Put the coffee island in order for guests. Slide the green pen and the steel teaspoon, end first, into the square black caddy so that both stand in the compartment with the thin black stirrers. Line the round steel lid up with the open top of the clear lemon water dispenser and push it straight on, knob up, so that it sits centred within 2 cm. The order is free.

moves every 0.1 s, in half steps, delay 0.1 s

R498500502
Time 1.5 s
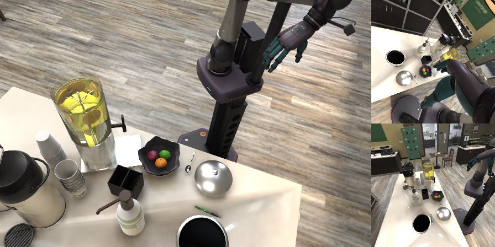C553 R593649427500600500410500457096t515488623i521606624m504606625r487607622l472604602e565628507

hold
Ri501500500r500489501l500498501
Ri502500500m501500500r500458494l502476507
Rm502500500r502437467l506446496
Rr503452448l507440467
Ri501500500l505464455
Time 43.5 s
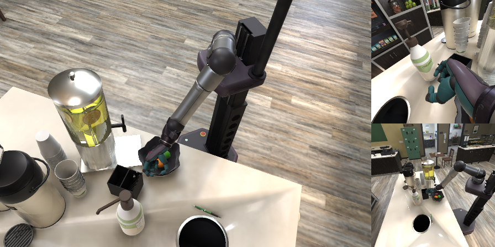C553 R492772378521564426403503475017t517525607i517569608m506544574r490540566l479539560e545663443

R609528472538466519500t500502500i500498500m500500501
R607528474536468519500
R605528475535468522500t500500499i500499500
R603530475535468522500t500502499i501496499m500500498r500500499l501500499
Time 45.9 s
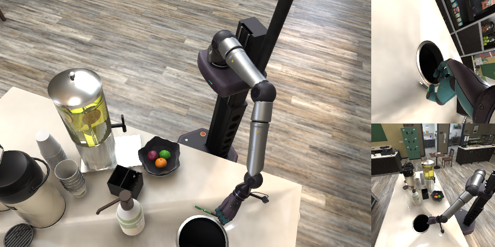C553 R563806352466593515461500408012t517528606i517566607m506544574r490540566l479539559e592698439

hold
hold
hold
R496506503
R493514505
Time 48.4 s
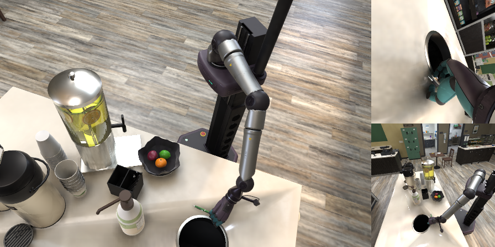C553 R558820354465593514461500408012t517528606i517565607m506544574r490540566l479539559e589710438

Ri500496501
Rt500502500i500496501
R501500504t500502500i500496501
Rt500503500i500495500
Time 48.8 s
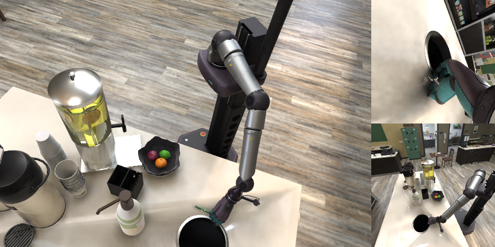C553 R558820354465593514461500408003t517533606i518559607m506544574r490540566l479539559e589710438

Rt500503500i500495500
Rt500503500i500495500
Rt500500499i500499499
Rt501502498i501497498m500500497r500500497l500500498
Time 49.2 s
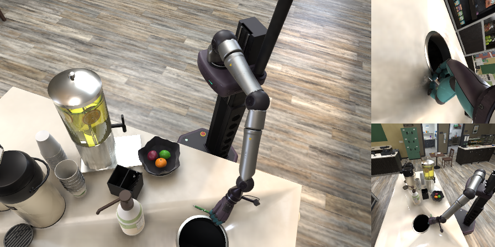C553 R558820353465593514461500408000t517535607i519555608m506544574r490540566l479539559e589710438

Rt501503498
R499496504m500500497r500500497l501500497
R501490504t500504499m500500497r500500497
R501474504i500496499m500500497r500500497l501501498
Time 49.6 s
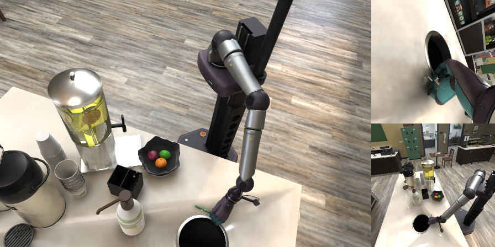C553 R558820354465593514461500408000t518535606i519555607m507544571r490540563l479539557e589710438

R500452502t500503499i500497499m500500497r500500497l500500498
R500426502t500502499i500498499m500500497r500501498l500501498
R498410502m500500499
R500412502
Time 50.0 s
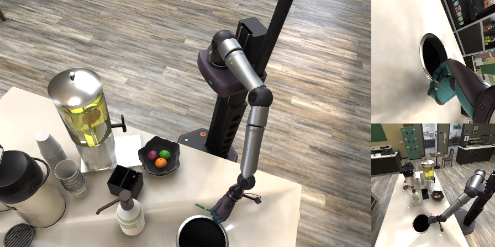C553 R558812354465593514461500408000t518535607i519555608m507544567r490540560l479540554e590704438

R499428504m500500501r499501501l500500501
R501456504
hold
hold
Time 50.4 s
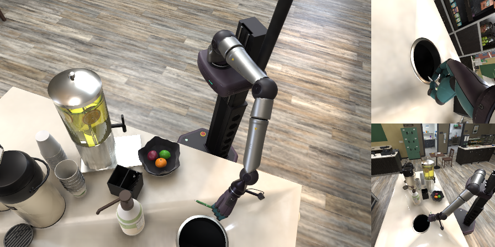C553 R558802354466593514461500408000t518535606i519555608m507544568r490541560l478541555e592694439

R500494502
hold
hold
R493488504498502498500
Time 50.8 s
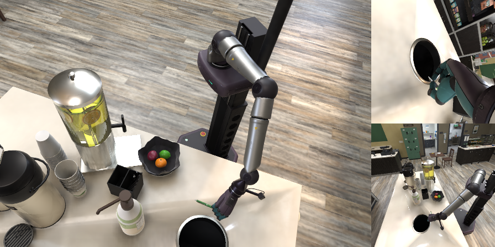C553 R558801354465593514461500408000t518535606i519555608m507544568r490541561l478541555e592693439

R485476505495504497500
R469452508490508492500
R455430511487510488500
R439406512483514485500
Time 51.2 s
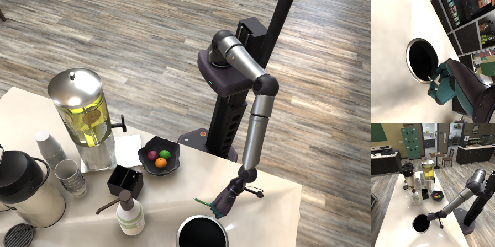C553 R555797354468594512459498409000t518535606i519555608m507544568r490541561l478541555e591690439

R427390515480516484500
R422382516476518480500
R418380518476520480500
R414380519475520478500
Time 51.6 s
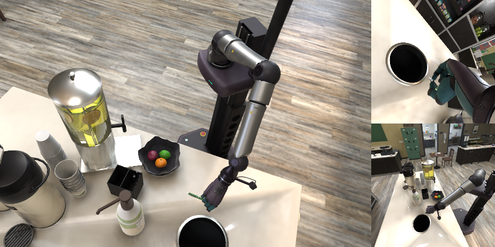C553 R546783355476597505452493412000t518535606i519555608m507544568r490541561l478541555e588675442

R412382520475520478500
R408384520473522477500
R406388521471522477500
R404392521471522475500
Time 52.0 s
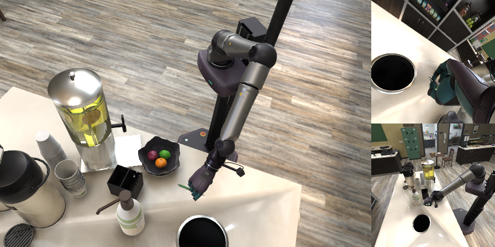C553 R531762358490599492440487421000t518535606i519555608m507544568r490541561l478541555e580659446

R400398522471524475500
R396408523468524474500
R393418524468524474500
R393432524466526472500
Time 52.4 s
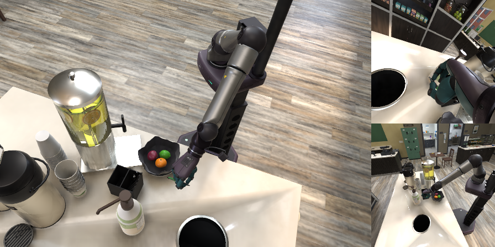C553 R517748360500598478430484430000t518535606i519555608m507544568r490541561l478541555e568647452

R393444524466526472500
R393460524466526472500
R393472524466526472500
R391490524466526472500
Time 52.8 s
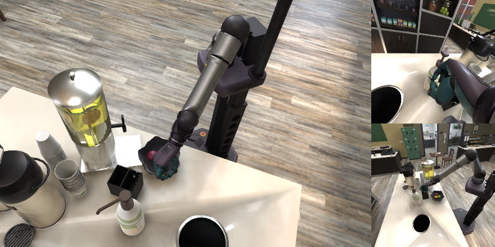C553 R501739362510591460419484444000t518535606i519555608m507544568r490541561l478541555e553640458

R391502524466526472500e404514511
R393516526466526474500e405526507
R395526525466526472500e405536505
R395536525466526472500
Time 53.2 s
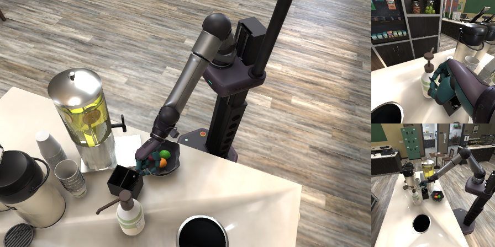C553 R482739365516579440409489461000t518535606i519555608m507544568r490541561l478541555e538642460

R394544523466526472500
R400552522469524476500
R412560520471520477500
R432562518478516482500
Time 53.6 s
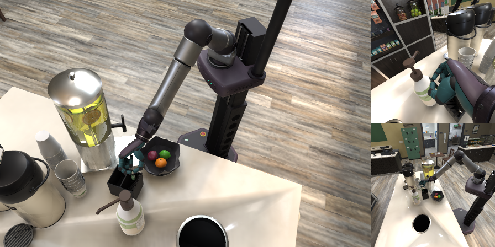C553 R465745367517564425403497475000t518535606i519555608m507544568r490541561l478541555e522649461

R454560513483512487500
R473550509
R489536506
R497520505
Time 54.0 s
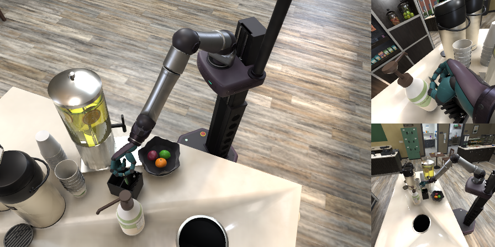C553 R458755368517556419402502481000t518535606i519555608m507544568r490541561l478541555e512659460

hold
hold
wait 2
R501502506
R500506510
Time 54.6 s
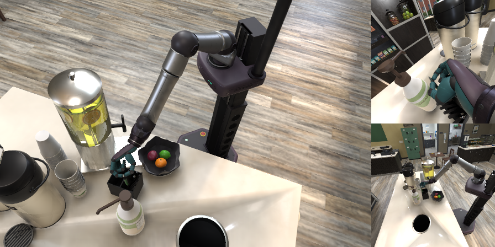C553 R457757369517556419402502481000t518535606i519555608m507544568r490541561l478541555e511661460

R498518513e500514490
R499530515e497522486
R500546512
R498558509
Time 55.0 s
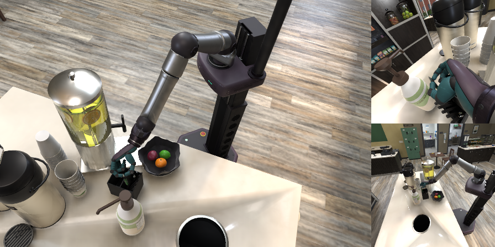C553 R457759370517556419402502481000t518535606i519555608m507544568r490541561l478541555e511662459

R493566507
R489570508
R487566509
R489562508
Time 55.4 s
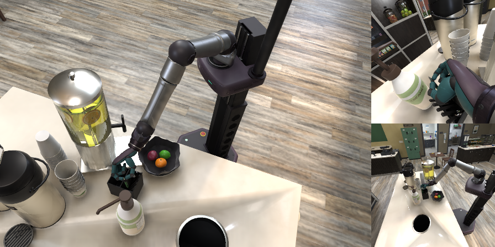C553 R456769371517556419402502481000t518535606i519555608m507544568r490541561l478541555e509670456

R491550508
R495542507
R497528505
R499520504
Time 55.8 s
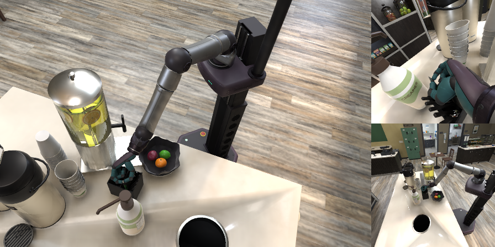C553 R454777371517556419402502481000t518535606i519555608m507544568r490541561l478541555e506677455

hold
hold
hold
hold
